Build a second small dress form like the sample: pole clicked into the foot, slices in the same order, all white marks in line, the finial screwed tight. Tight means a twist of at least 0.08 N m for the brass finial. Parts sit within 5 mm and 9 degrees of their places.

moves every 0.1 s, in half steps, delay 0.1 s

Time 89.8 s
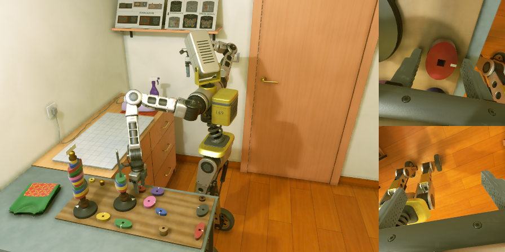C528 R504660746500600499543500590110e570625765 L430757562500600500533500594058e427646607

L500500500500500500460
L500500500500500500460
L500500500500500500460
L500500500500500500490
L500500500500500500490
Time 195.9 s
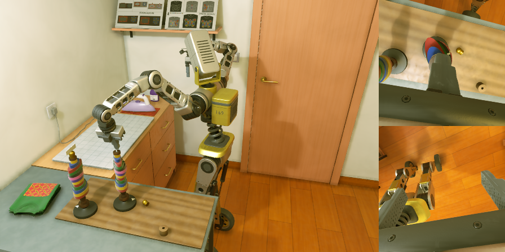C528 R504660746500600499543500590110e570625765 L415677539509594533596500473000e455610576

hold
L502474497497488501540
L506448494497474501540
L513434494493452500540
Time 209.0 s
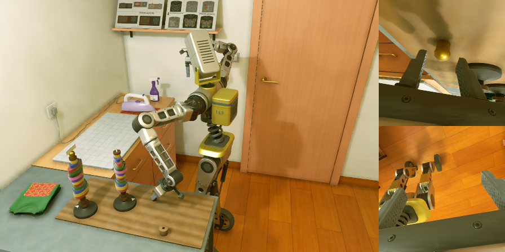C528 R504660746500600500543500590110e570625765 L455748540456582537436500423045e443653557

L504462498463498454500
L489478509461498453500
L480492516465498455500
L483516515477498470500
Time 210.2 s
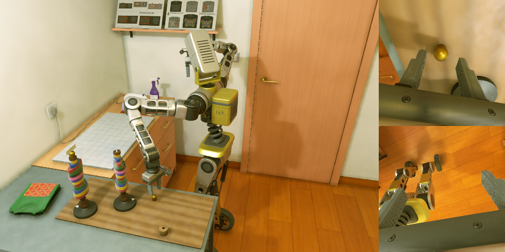C528 R504660746500600499543500590110e570625765 L453745542500600500439500421045e426653597

L495546504
L499540502
L500530500
L500516500
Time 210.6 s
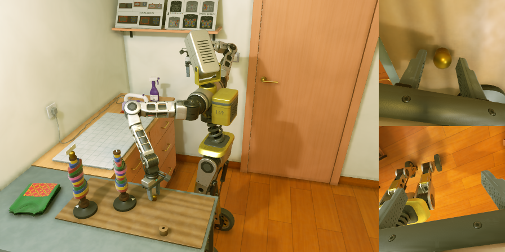C528 R504660746500600499543500590110e570625765 L451755543500600500439500421045e426658596

L500506500
hold
hold
L500500500500500500460
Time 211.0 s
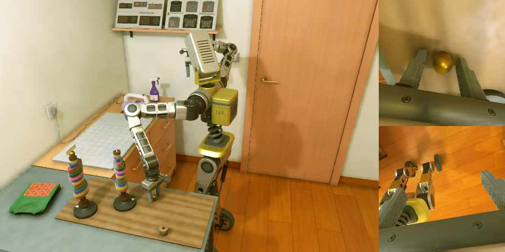C528 R504660746500600499543500590110e570625765 L451757543500600500439500421045e426659595

L500500500500502500460
L500500500500502500472
L500500500500500500500
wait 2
L499472497500486500500
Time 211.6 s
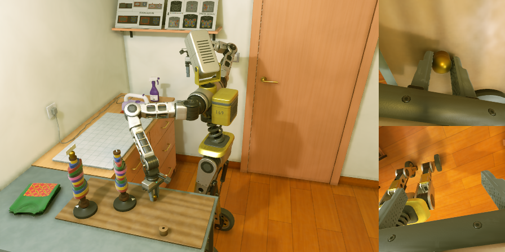C528 R504660746500600499543500590110e570625765 L451757543500600500438500421026e426659595

L498442492500470500500
L493416481500450500500
L488398468502434501500
L482392455502424501500
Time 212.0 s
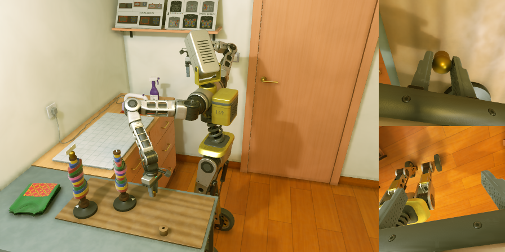C528 R504660746500600499543500590110e570625765 L450746540500600500457499410026e426652596

L476394449501420498500
L469396446501418498500
L463396447500418500500
L457396453500420500500
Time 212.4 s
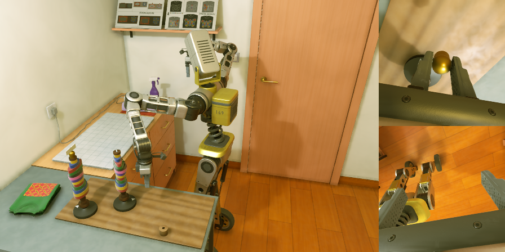C528 R504660746500600499543500590110e570625765 L445722530500600500515500401026e428644596

L450394460500424500500
L443394470500432500500
L440396482500440500500
L436398496499448502500
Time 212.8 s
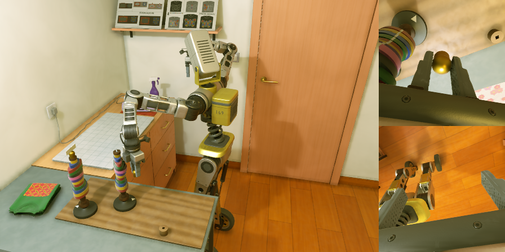C528 R504660746500600499543500590110e570625765 L435699521500600500566500424026e429641593

L433400511499456502500
L436410532500468500500
L442426548502480501500
L459456552502490501500
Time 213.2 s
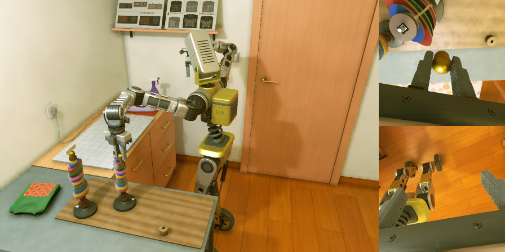C528 R504660746500600499543500590110e570625765 L421678524501600500586499450026e431636594

L476486547500496500500
L490500529
hold
hold
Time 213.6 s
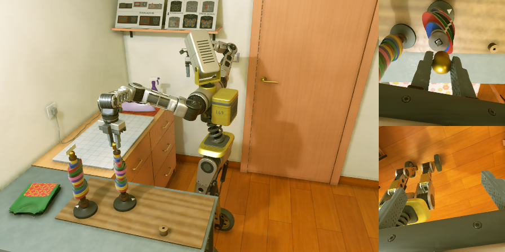C528 R504660746500600499543500590110e570625765 L415672533500600500589500454026e430635602

hold
L499502509500500500506
L500504519
L500506519
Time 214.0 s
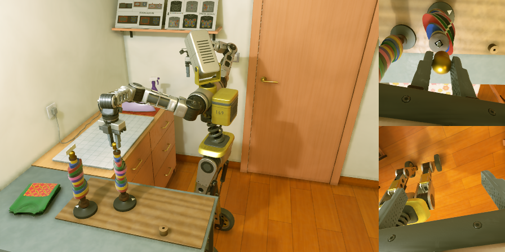C528 R504660746500600499543500590110e570625765 L415672534500600500589500454026e430635602

L500508512
L499510504
L500512500
L500512500
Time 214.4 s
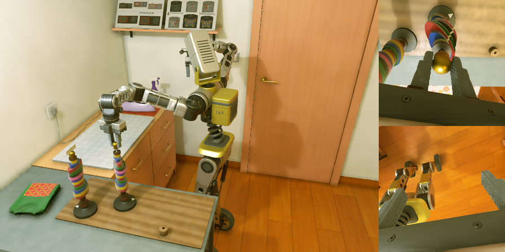C528 R504660746500600499543500590110e570625765 L414674537500600500589500454027e430636605

L500512500
L500512500
L500512500
hold
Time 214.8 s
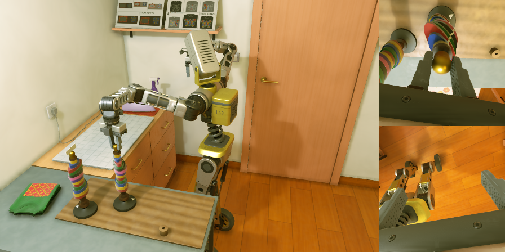C528 R504660746500600499543500590110e570625765 L414677537500600500589500454027e429637606

hold
hold
L500504500500546500500
L500504500500594500500
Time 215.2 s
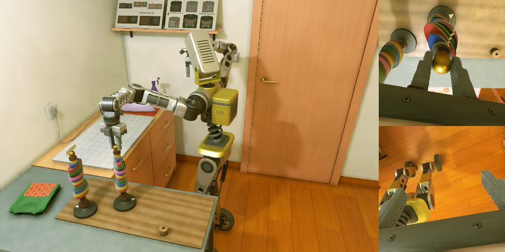C528 R504660746500600499543500590110e570625765 L414677537500600500587500450027e429637606

L500504500500612500500
L500504500500612500500
L500504500500612500500e513470502
L500504500500612500500
